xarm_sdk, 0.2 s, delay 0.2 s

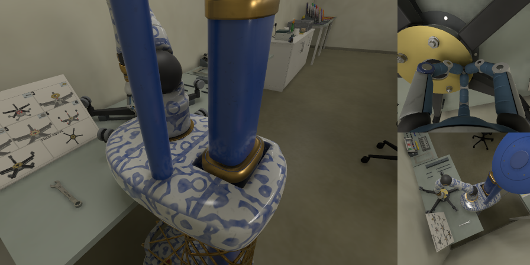R 434 -169 851, 0 0 -100, 79 61 -1, 8, tips 0 -11 132, 10 6 132, -11 7 132. Base. Camera -326 361 1296, 49 -66 -56, -81 -58 -3
arm.set_servo_cartesian([434.0, -168.8, 851.4, -179.7, 0.0, 127.6])
arm.set_gripper_position(46)
arm.move_thumb(0.0, -10.7, 131.9)
arm.move_index(10.1, 5.7, 132.4)
arm.move_middle(-10.9, 7.4, 132.3)
base.move(0.0, 0.0, 0.0)

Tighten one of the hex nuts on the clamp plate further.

arm.set_servo_cartesian([434.1, -169.7, 852.2, -179.9, 0.2, 127.1])
arm.set_gripper_position(0)
arm.move_thumb(0.0, -11.8, 131.9)
arm.move_index(10.1, 5.6, 133.5)
arm.move_middle(-10.9, 7.4, 133.3)
base.move(0.0, -0.1, 0.0)
